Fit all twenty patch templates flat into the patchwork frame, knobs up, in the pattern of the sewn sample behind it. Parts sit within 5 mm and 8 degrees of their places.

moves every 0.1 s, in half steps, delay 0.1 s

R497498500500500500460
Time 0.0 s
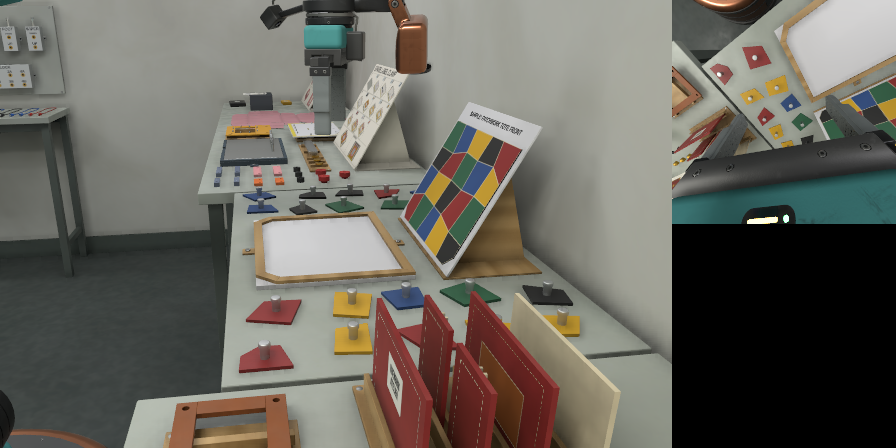C519 R499533456500600500517500599110

R500502513500492500460
R502508534500480500460
R508516566502458499460
R512524594502436499468
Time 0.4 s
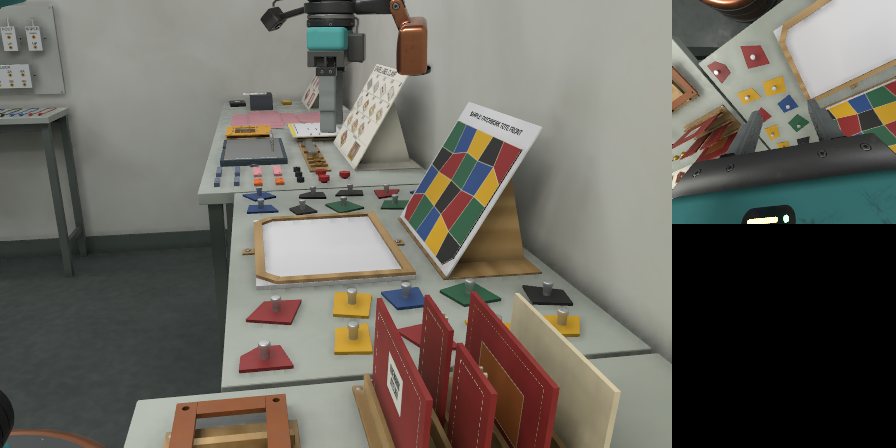C519 R499534459500600500511500599054

R517532618502414499500
R519538634500402500500
R520540644500394500500
R519540647500392500500
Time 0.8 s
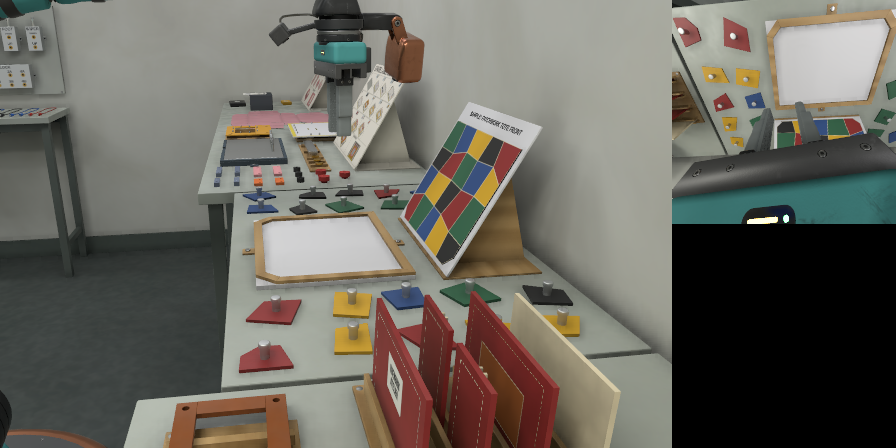C519 R502539478500600499464501593032

R519542647503392500500
R519542647503392500500
R519542647503392500500
R519540647501392502500
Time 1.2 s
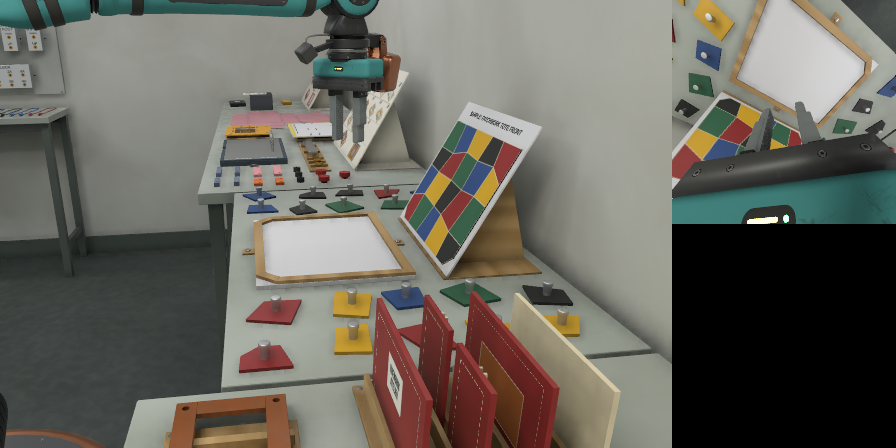C519 R506546502500600499416500554032

R519540647501392502500
R521542648503392500500
R521542648503392500500
R521542648502392499500
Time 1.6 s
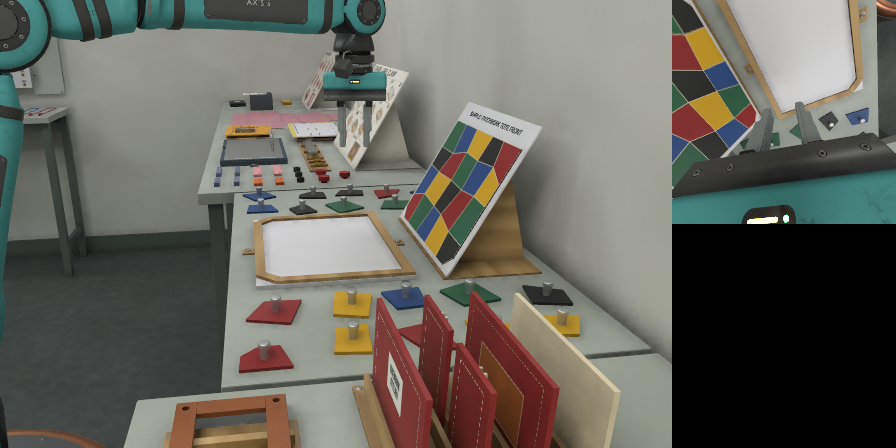C519 R509554527500600499400500495032

R521540648502392499500
R521542648502392499500
R525542645501400502500
R534546643501414502500
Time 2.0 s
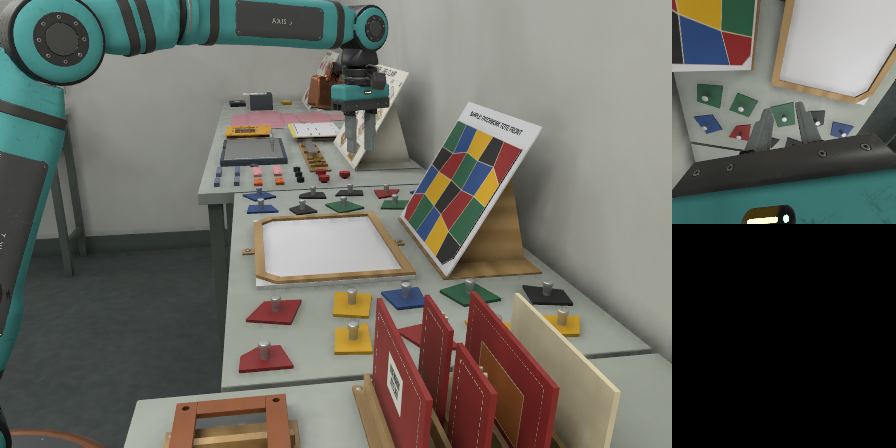C519 R513561551500600500422500438032

R554552632501440502500
R573558618
R601562588502488499500
R621562553
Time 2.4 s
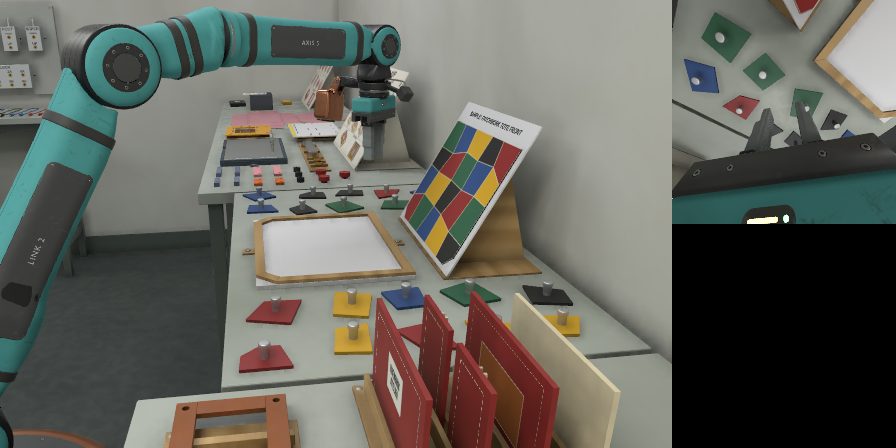C519 R523570573499600500446499416032

R632558516
R634552486
R618542471
R596530468
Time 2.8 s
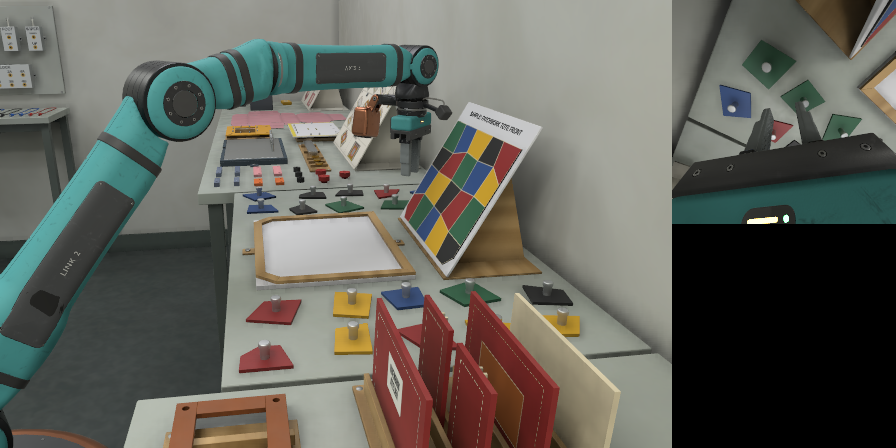C519 R544580577499600500447500415032

R562518475
R531506485
hold
R500498497
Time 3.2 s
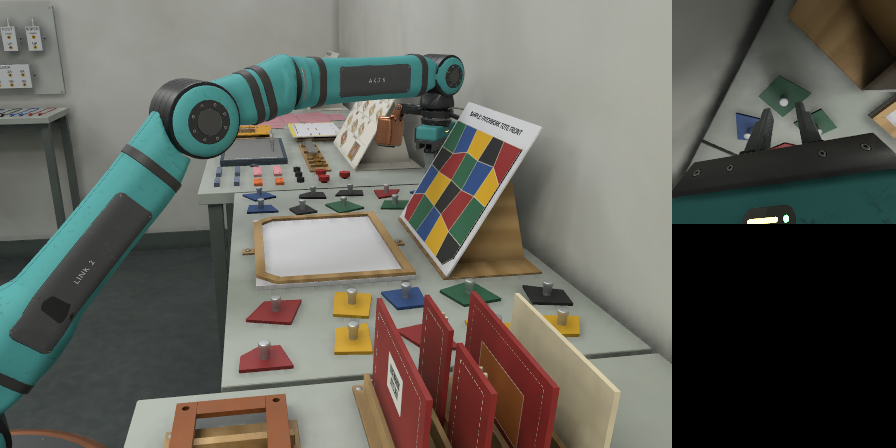C519 R555583573500600500447500415032

hold
hold
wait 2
R496492498
hold
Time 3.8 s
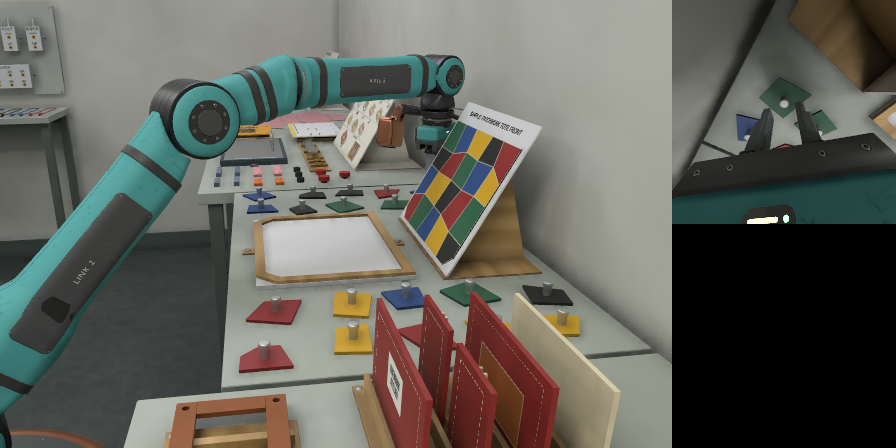C519 R555584573500600500447500415032

R496492498
hold
hold
R497526500
R496554498
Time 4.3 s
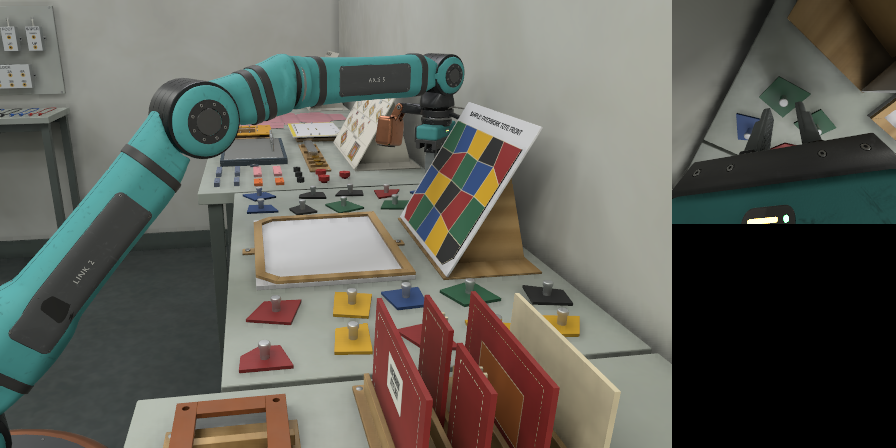C519 R555583573500600500447500415032

R497562500
R496546498
R497522500
hold
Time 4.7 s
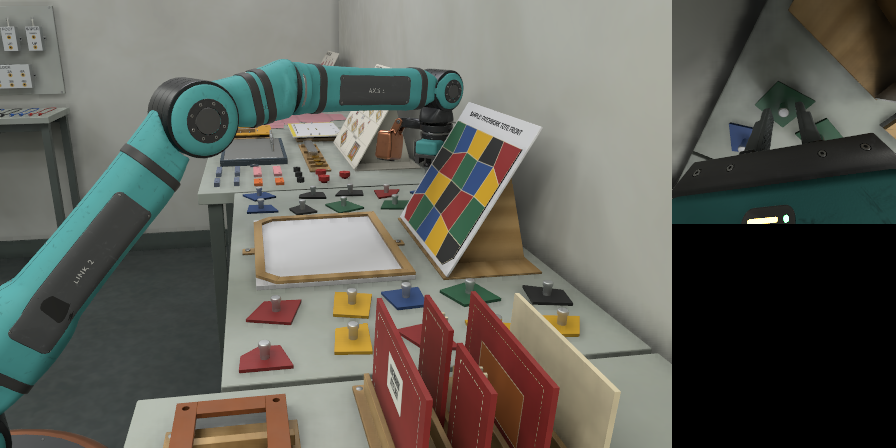C519 R555592573500600500447500415032

hold
R499496498500500500468
R497496497
hold
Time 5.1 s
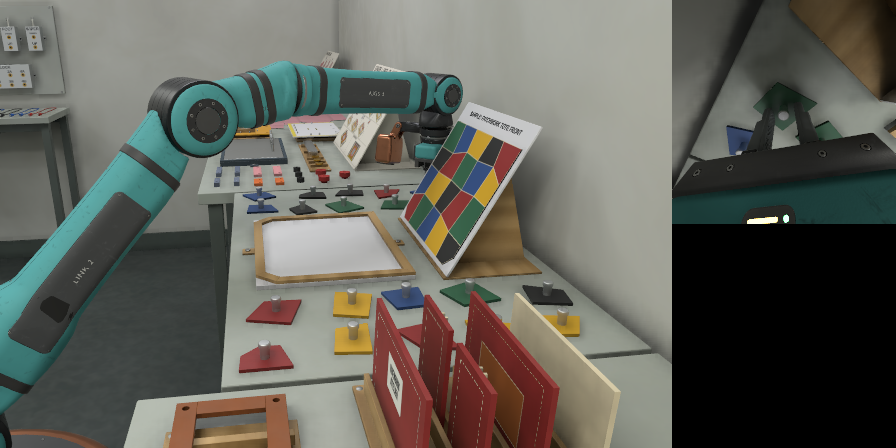C519 R554593573500600500447500415017

hold
hold
hold
R493470501
R483444501
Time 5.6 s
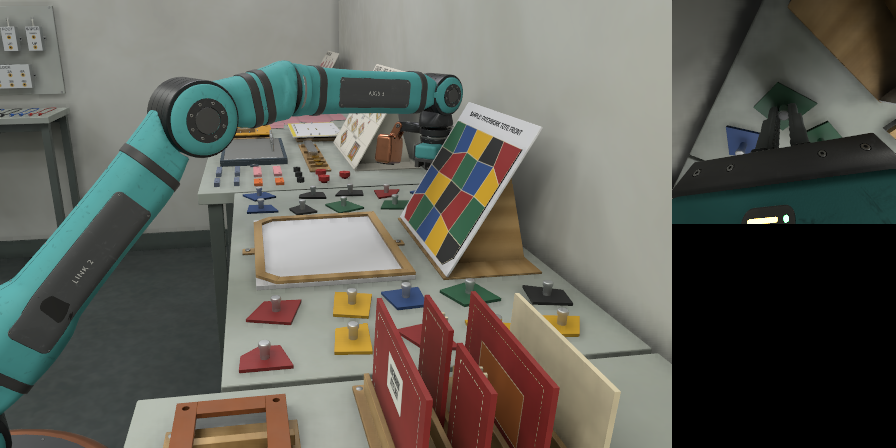C519 R554593573500600500447500415013

R449426508500494500500
R412430510500488500500
R379452513500482500500
R361470507500480500500
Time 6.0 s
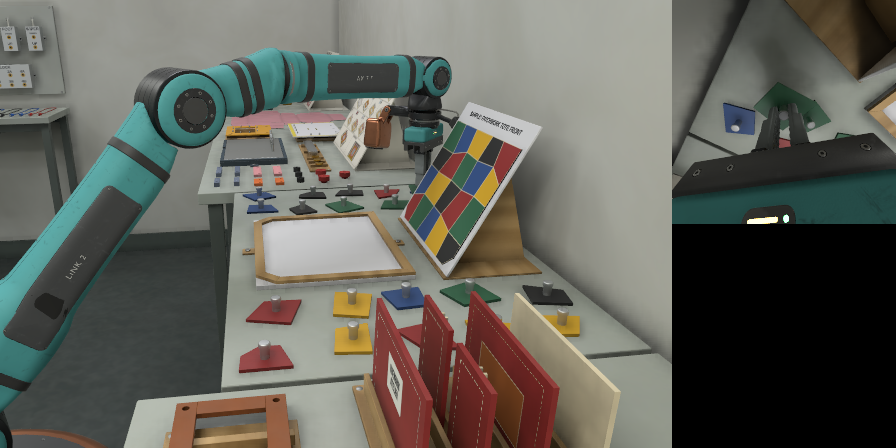C519 R546583574500600500450500413013

R358486487500482500500
R366494457500484500500
R386494420
R409496389
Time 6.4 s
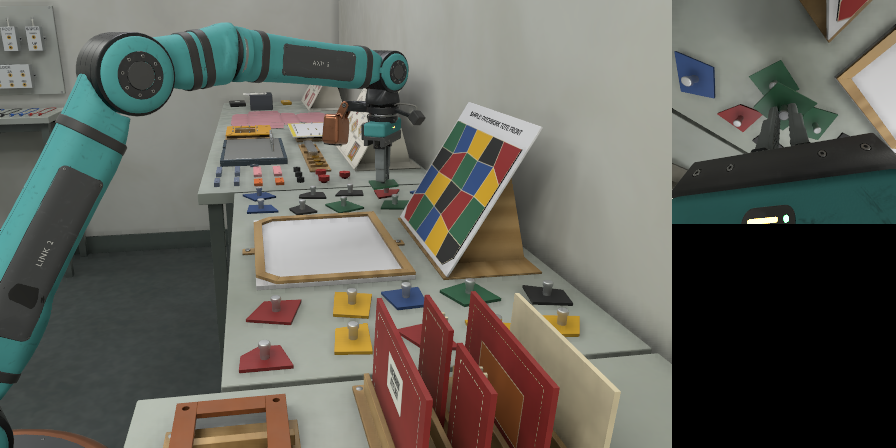C519 R523581572501600500459500409013

R432496370
R449498361
R459504368
R466514383
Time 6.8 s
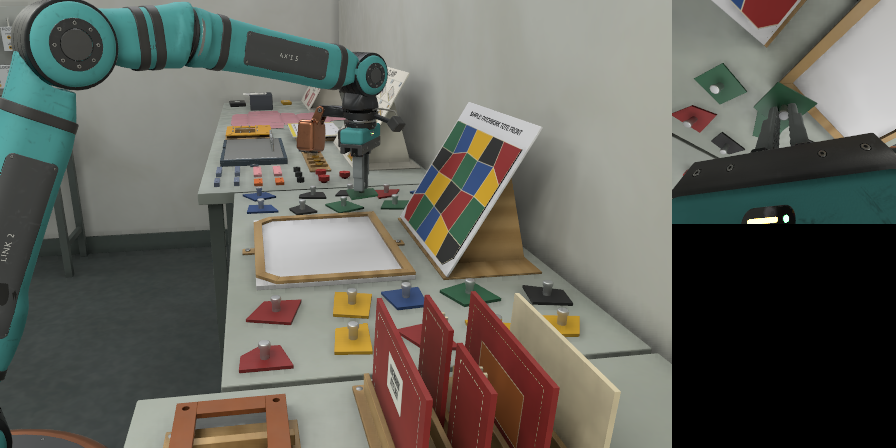C519 R512581551500600500461500408013

R477528421
R486534457
R494532487
R497522497
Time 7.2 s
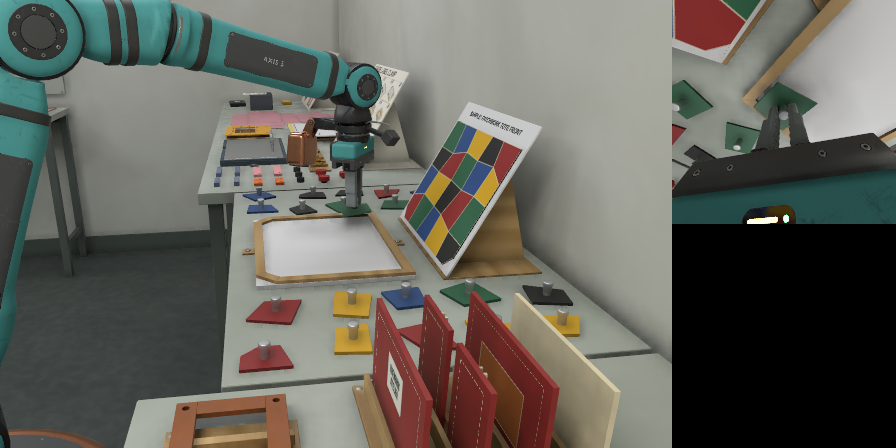C519 R509586538500600500460500408013

hold
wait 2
R497498500
hold
hold
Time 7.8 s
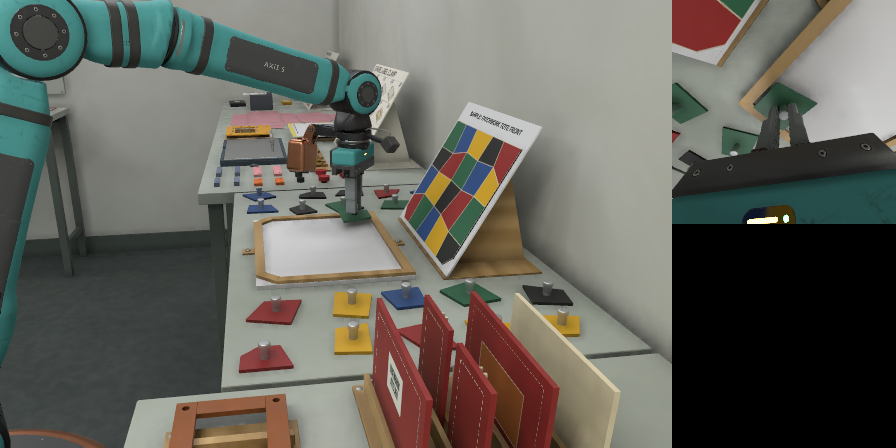C519 R509588538500600500460500408013

hold
R499504498
R499512498501500502500
R500514500
R501508502
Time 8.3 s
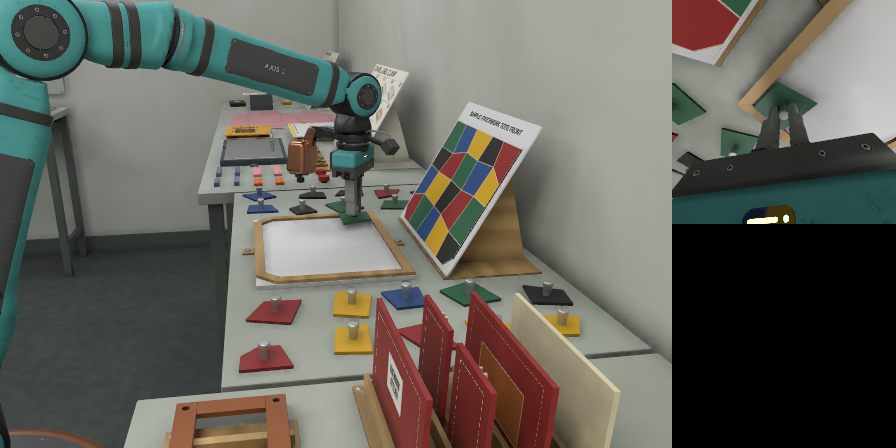C519 R509590538500600500460500408013

R500502503
R498500501502500499519
hold
R499498498
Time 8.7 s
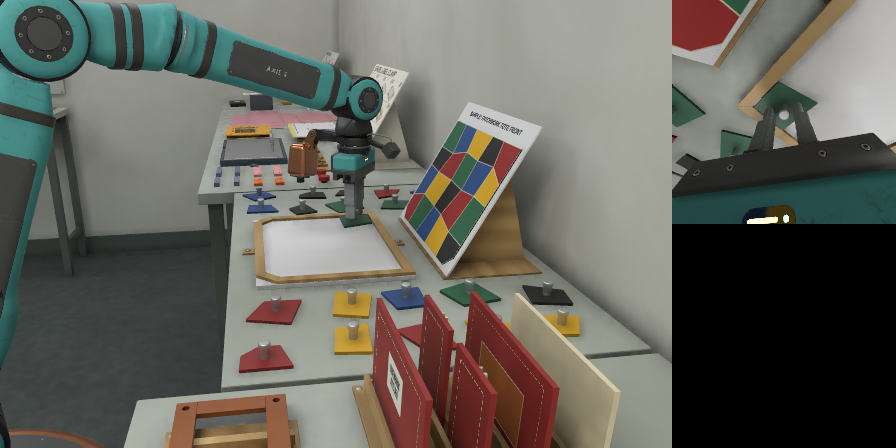C519 R509591539499600500460500408032

hold
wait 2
R497470500
R491448505
R464442532500496500500
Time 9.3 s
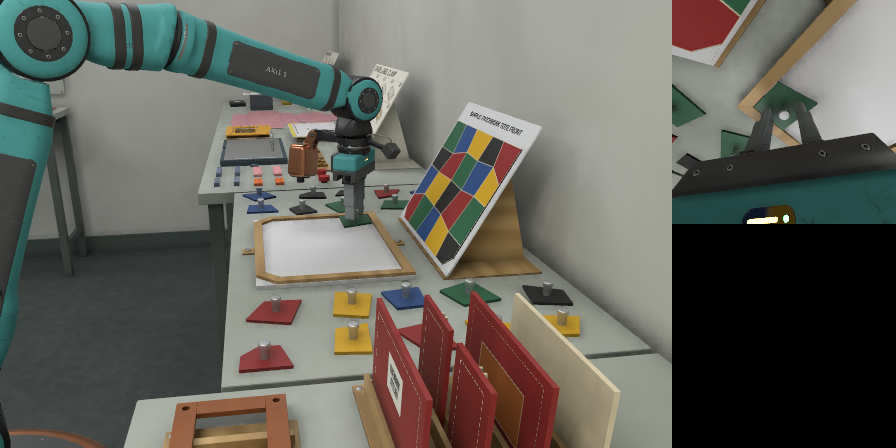C519 R509591539499600501460500408032

R433460563500492500500
R409480587500488500500
R399492598500488500500
R396496598500488500500
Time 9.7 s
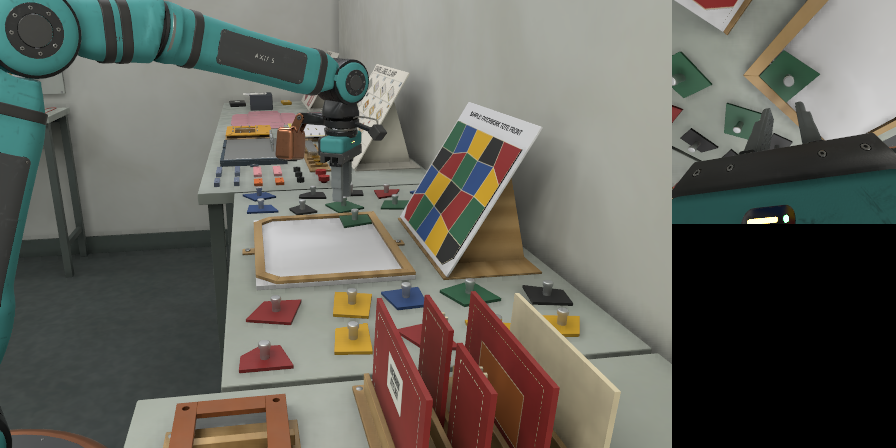C519 R501583547500600501464500407032

R398498599500488500500
R396498598500486500500
R396498598501486502500
R395498599501486502500
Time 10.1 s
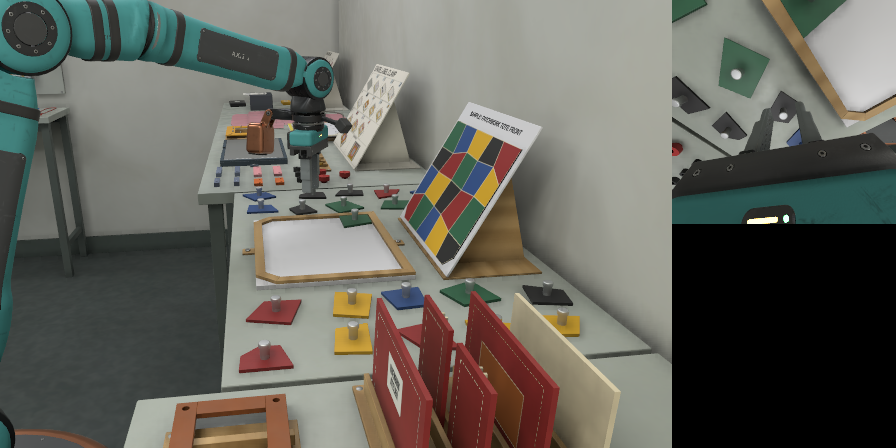C519 R486583561500600500469500405032

R396498600501488502500
R396498600500488500500
R401498597500488500500
R412498582501488502500
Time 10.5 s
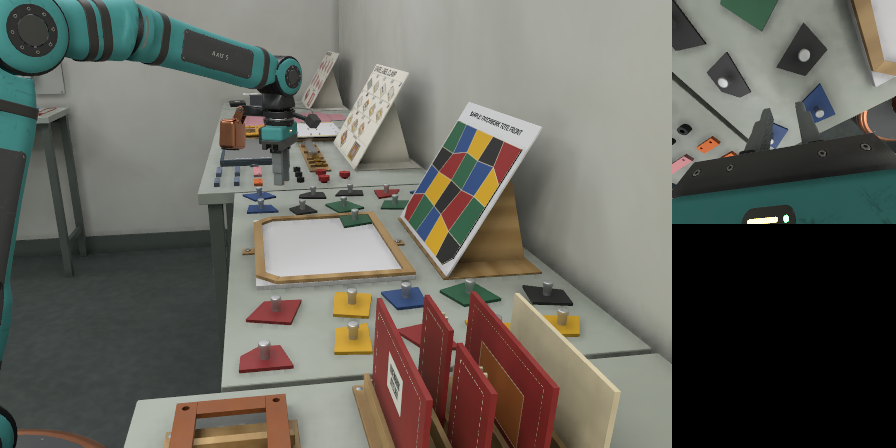C519 R467583580500600500477500403032

R431498564
R456498538
hold
hold
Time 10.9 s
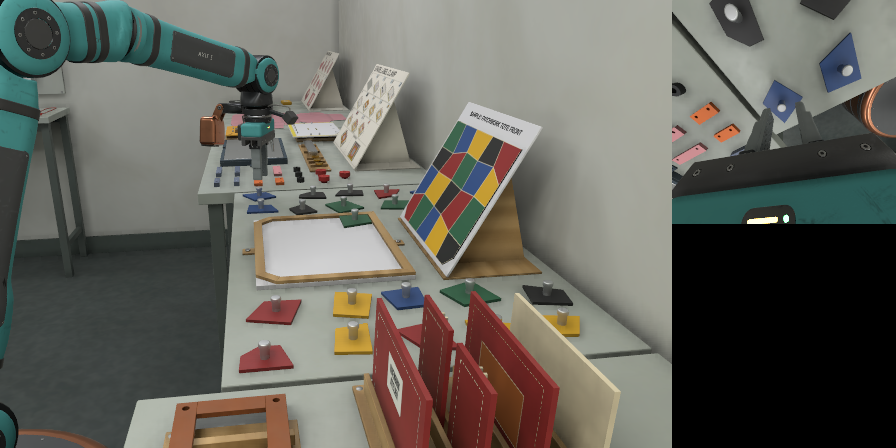C519 R455584592500600500482500402032

R497498500502498499500
hold
hold
R497496500500500500500
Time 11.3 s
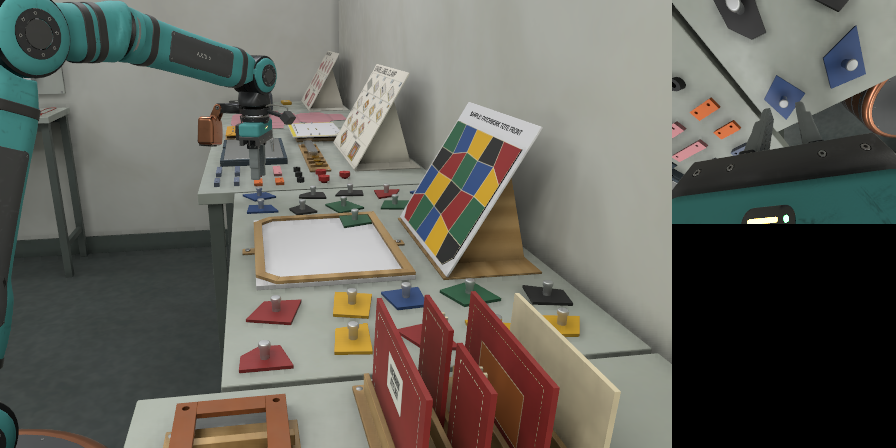C519 R454584593500600500483500401032

R499512498
R499542498
R499558498
R500554500
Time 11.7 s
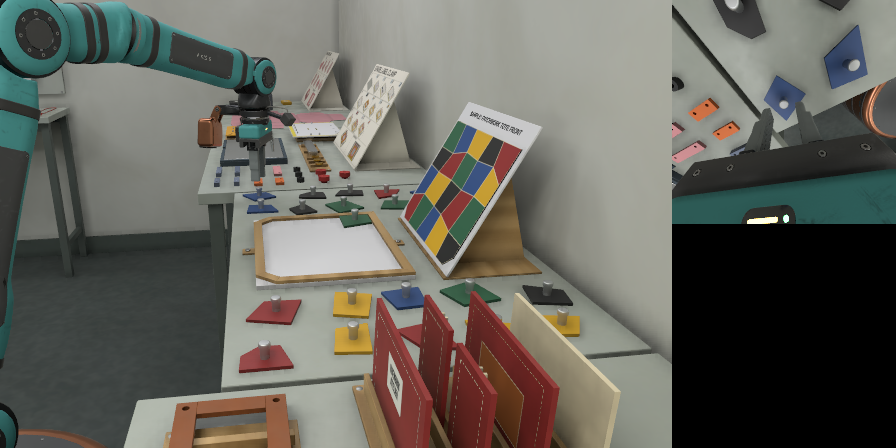C519 R454586593500600500483500401032

R497532500
R497514500
hold
hold
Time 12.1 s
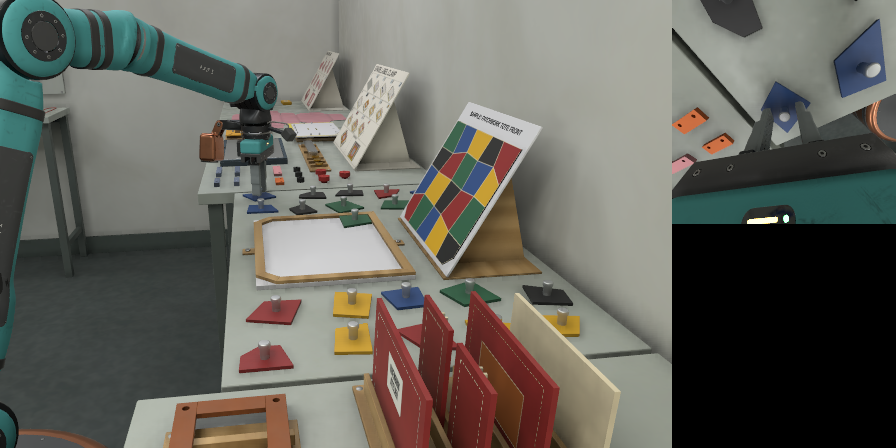C519 R454593593500600500483500401032

R499496498500500500468
hold
hold
hold
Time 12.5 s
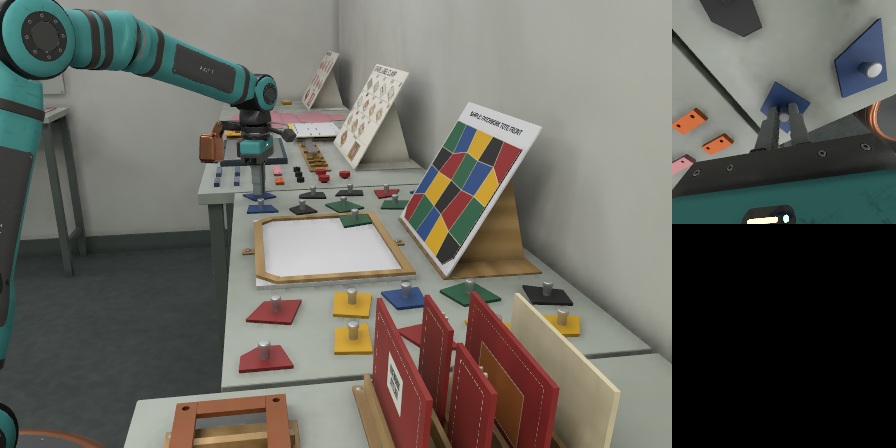C519 R454594593500600500483500401014

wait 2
R501472494
R507446486500506500500
R530430460500524500500
R555432432500548500500
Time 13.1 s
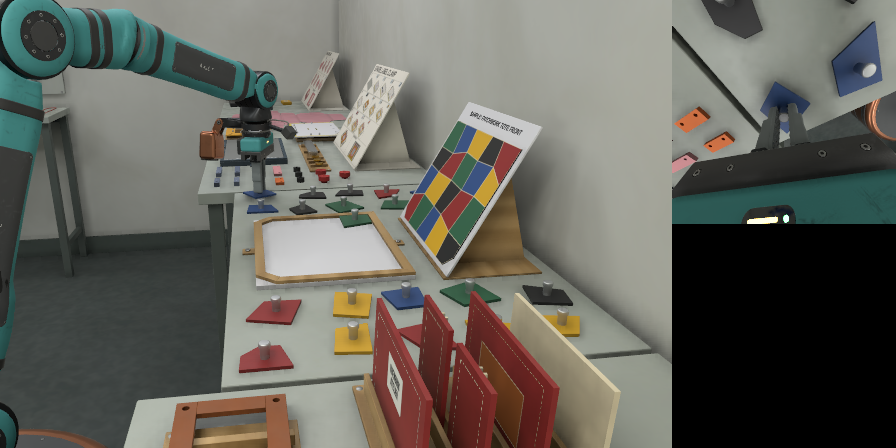C519 R455591592500600500483500402013

R581454403500570500500
R597472385499584498500
R604488374499592498500
R604494371499594498500
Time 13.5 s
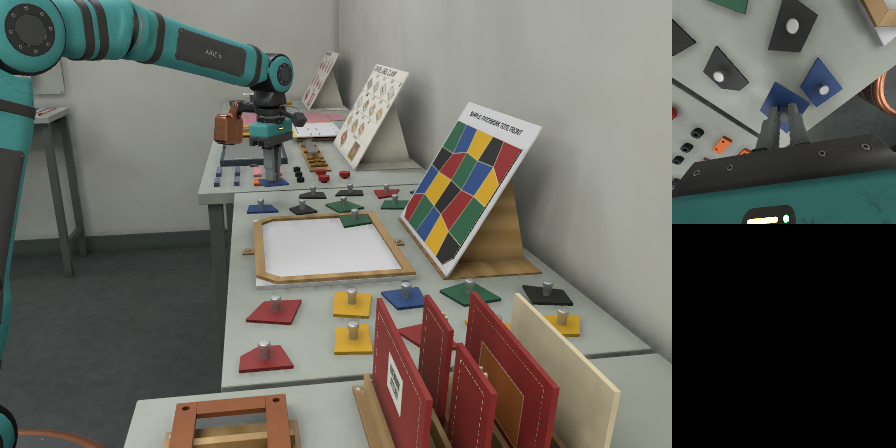C519 R466582579499600500451500413013

R605498370499596498500
R604498371499596498500
R607498371499596498500
R607498371499594498500
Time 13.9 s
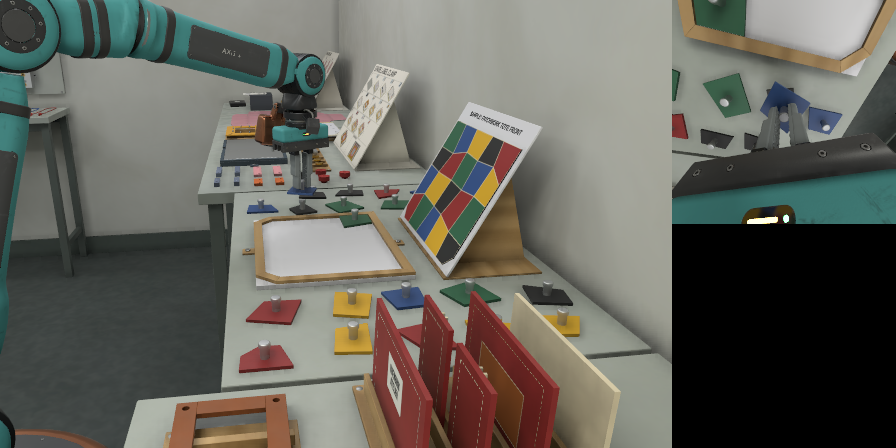C519 R484582558499600500413500451013

R607498371499594498500
R605498373499594498500
R596506383499586498500
R581516400499572498500
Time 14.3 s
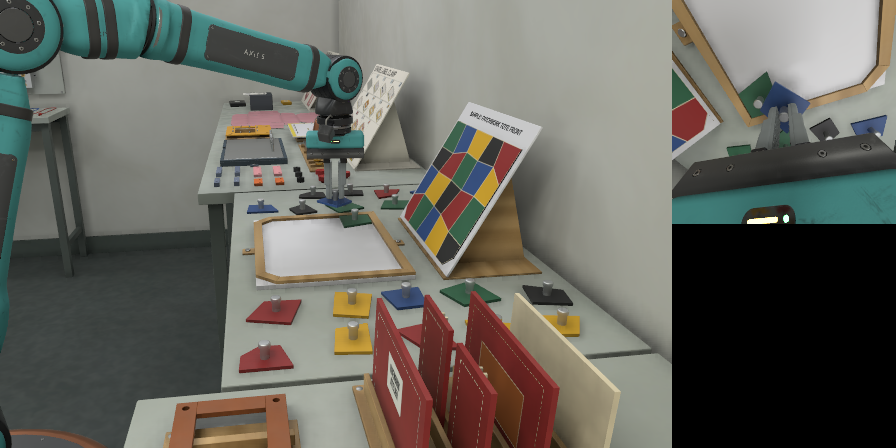C519 R502582537499600501400499503013

R552528434499548498500
R526536466
R507532489
R500522497
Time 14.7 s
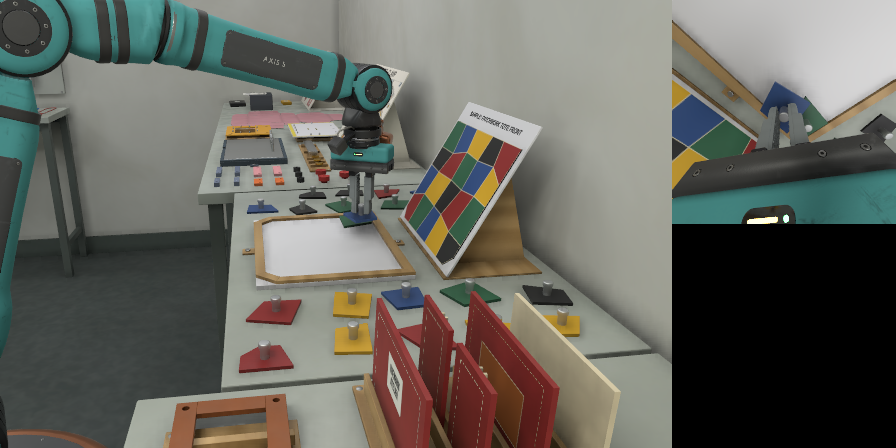C519 R513586525499600500407499536013

R497512500
hold
hold
R499496498
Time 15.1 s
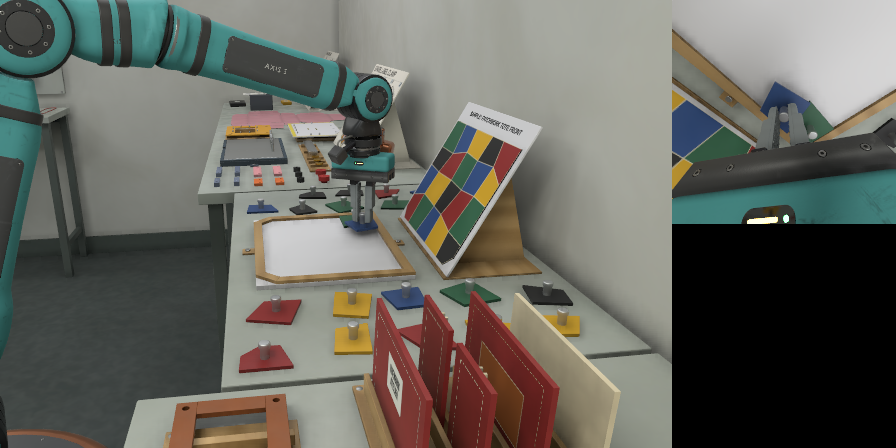C519 R513589524500600500407500536013

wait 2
R499504498
R499510498
R499510498
R500506500
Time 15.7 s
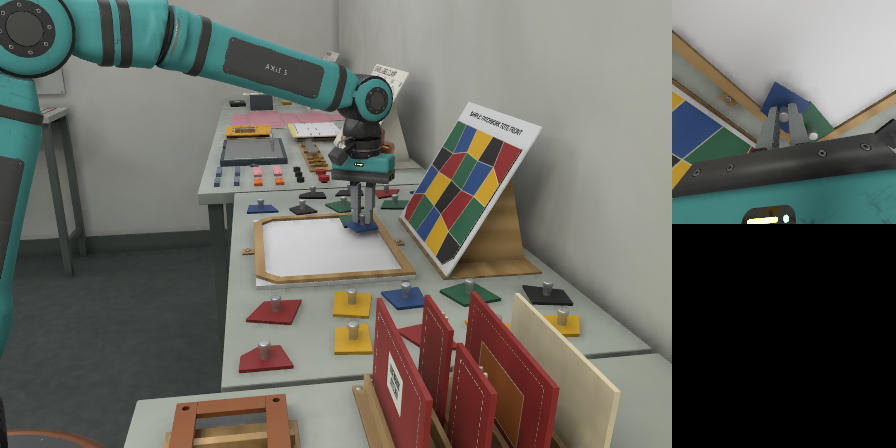C519 R513590524500600500407500536013

R500502500502500499500
R497500500502500499519
hold
R499498498
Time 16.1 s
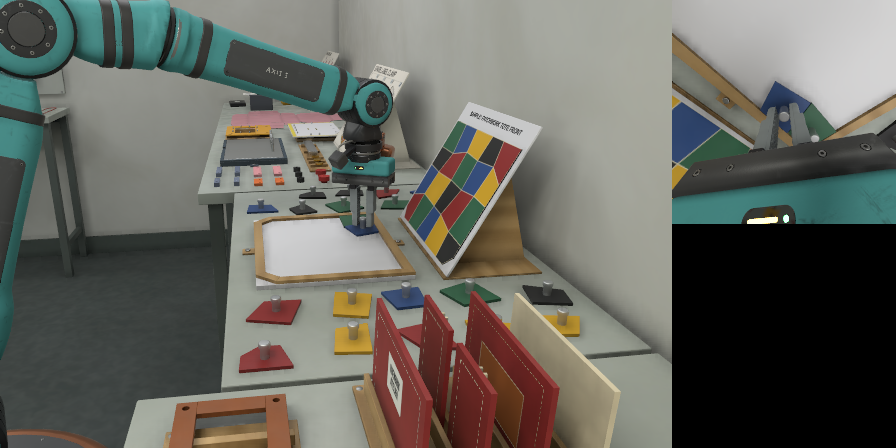C519 R513591525500600500407500536028

hold
hold
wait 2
R497470497
R497446490500502500500
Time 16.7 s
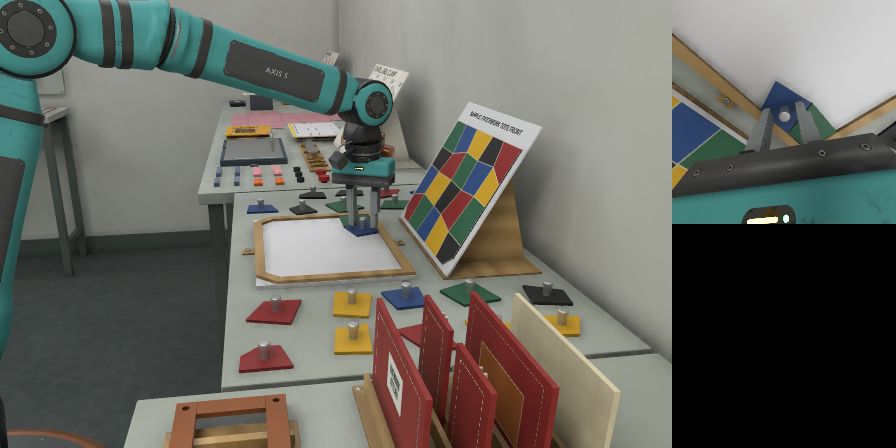C519 R513591525500600501407500536032

R494442451500510500500
R491458407500520500500
R487480371500528500500
R486490354500534500500
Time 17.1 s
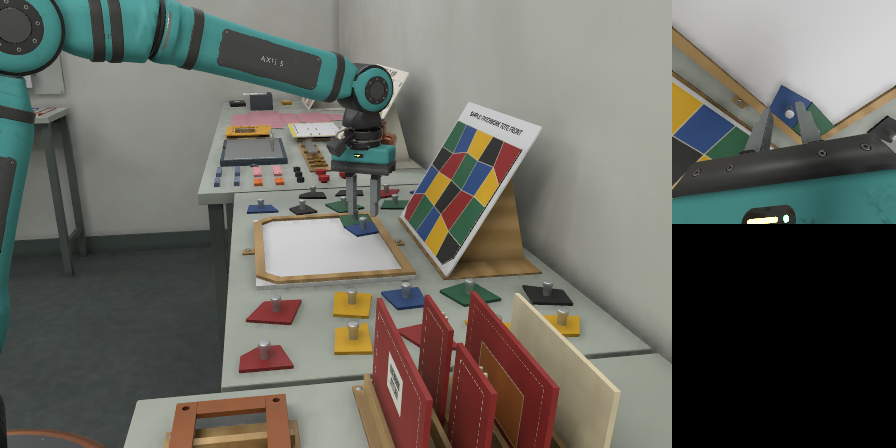C519 R513584518500600501409500541032

R485496352500534500500
R485498349500536500500
R485498349497534500500
R485498349497534500500
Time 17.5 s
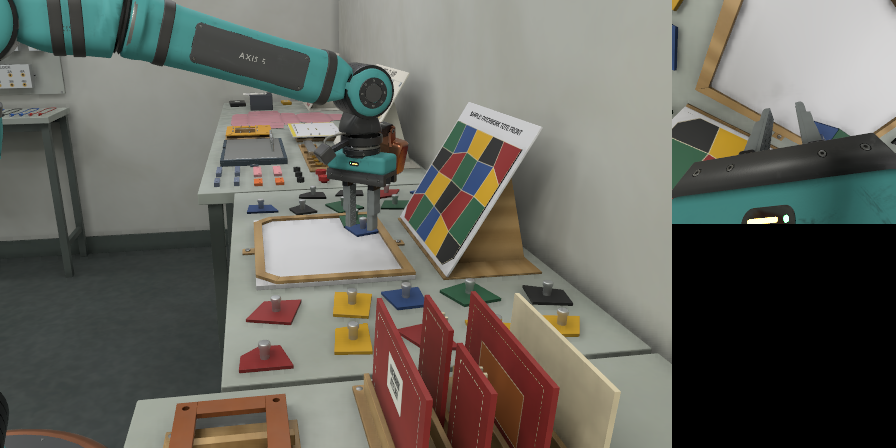C519 R511583495500600501418499557032

R485498349497534500500
R487498348499536498500
R487498348500536500500
R487498348498536501500
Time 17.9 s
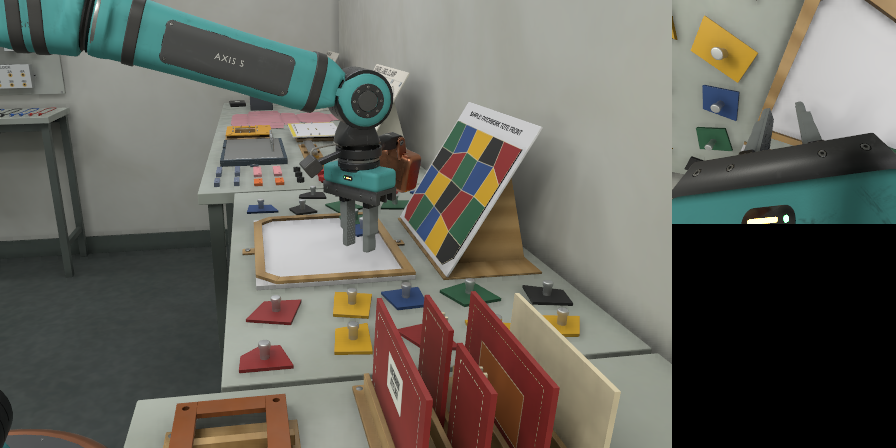C519 R509584470500600501431500573032

R485500349498534501500
R487500351497534500500
R487498351497534500500
R488498355497534500500
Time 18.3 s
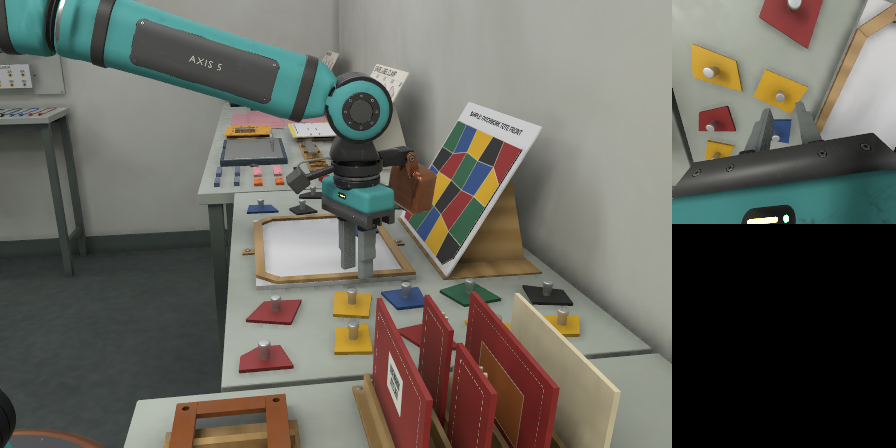C519 R507584445500600501447499585032

R488498375497528500500
R490498402497522500500
R493498441
hold
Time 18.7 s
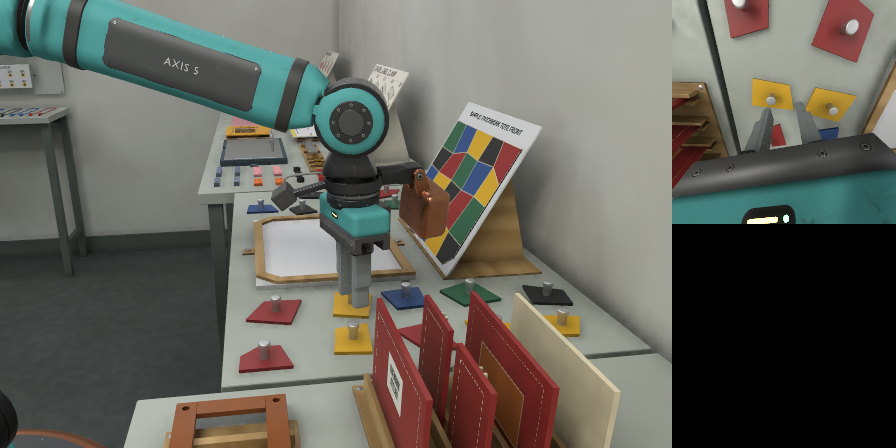C519 R505584424500600501462500593032

R498498491500502500500
hold
hold
hold
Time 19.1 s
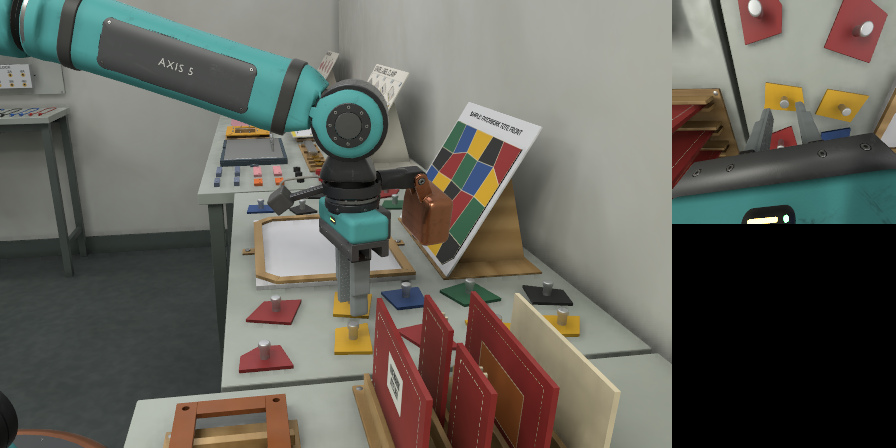C519 R505584420500600500465500594032

hold
hold
R500500500
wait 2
R498498501
hold
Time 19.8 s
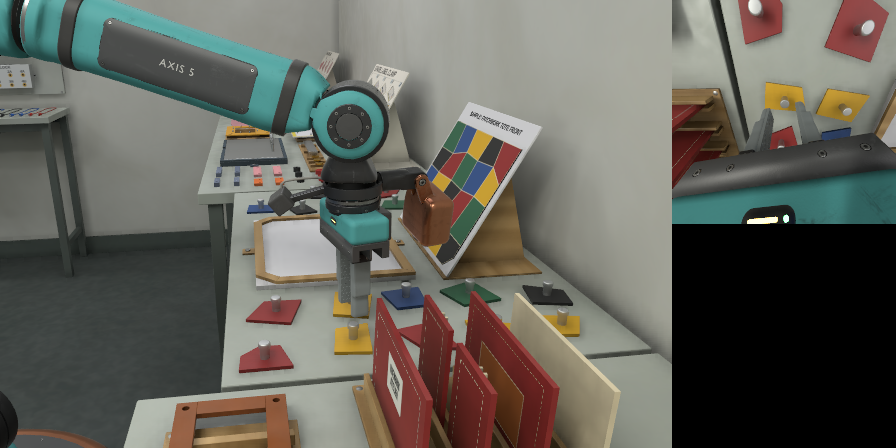C519 R505584420500600500465500594032

hold
R498526501
R498554501
R498562501
R498548501
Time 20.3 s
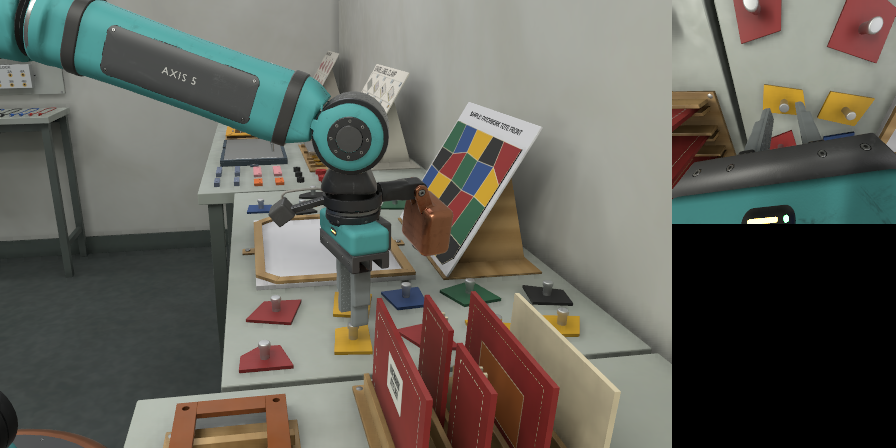C519 R505589421500600500465500594032

R498522501
hold
hold
R499498498499500498468
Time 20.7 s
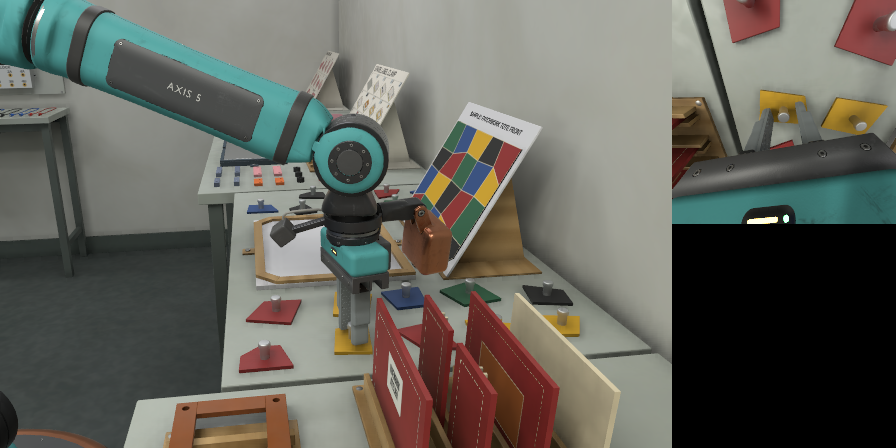C519 R505594421500600500465500594032

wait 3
R498498501
hold
hold
R499472506501500502500
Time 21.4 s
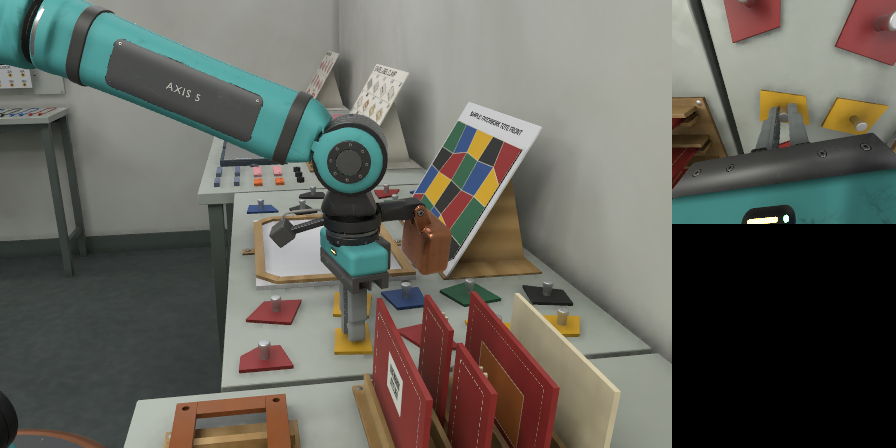C519 R505594421501600500465500594013

R500446516
R505430550
R508436589498498501500
R514456625498496501500
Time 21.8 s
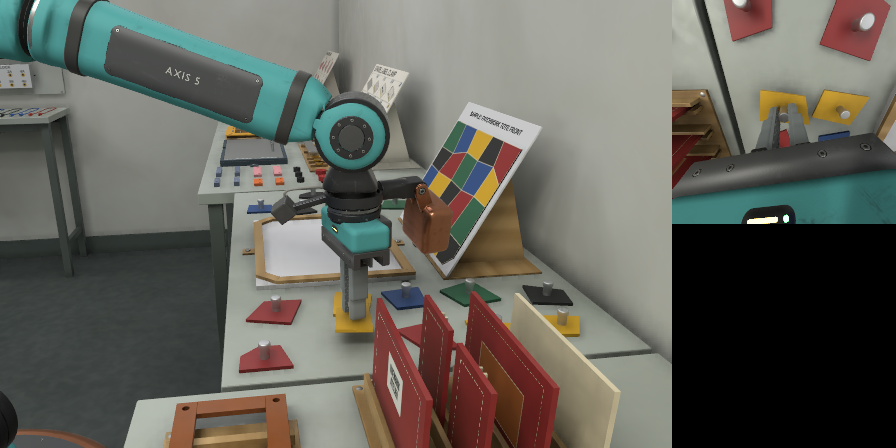C519 R506586425500600500465500594013

R517476647500494500500
R518490658503494500500
R518496661503494500500
R519496663503494500500
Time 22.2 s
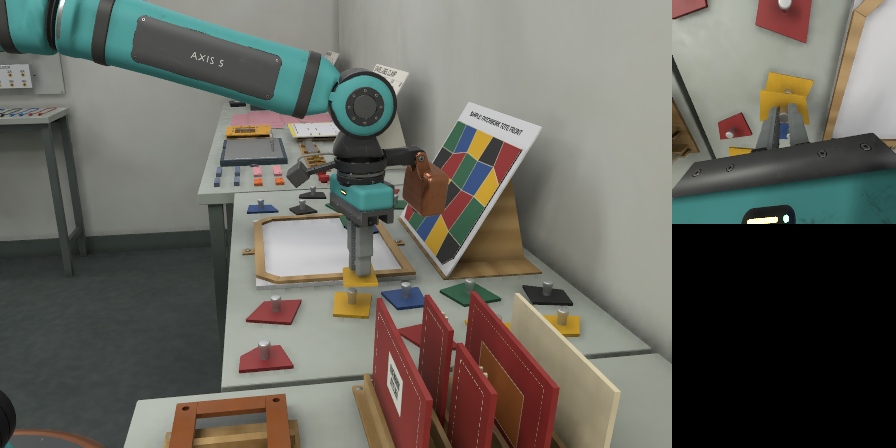C519 R509582449500600499462501593013

R519498663502494499500
R519498663502494499500
R518498664502494499500
R519498663503494500500
